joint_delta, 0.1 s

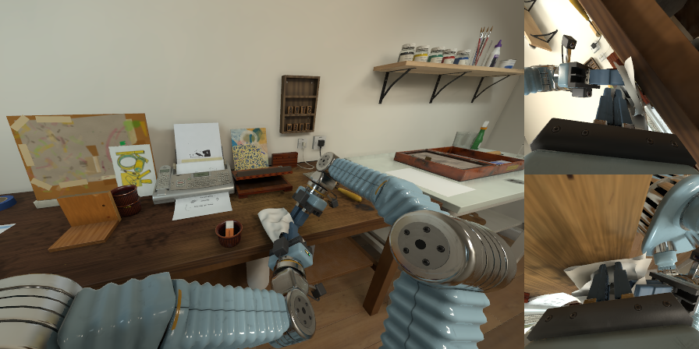R joints 5 11 -3 81 16 94 -104, 462 -247 19, -8 59 -81, -99 -13 0, 14. L joints -52 29 16 120 47 -64 -6, 419 -222 46, 89 -45 1, 35 67 -66, 6. Torso joints 250. Camera 61 -28 390, 88 -26 -40, -29 -96 0

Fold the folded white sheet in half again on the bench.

R500500500501499499500500 L487493482504503511404495
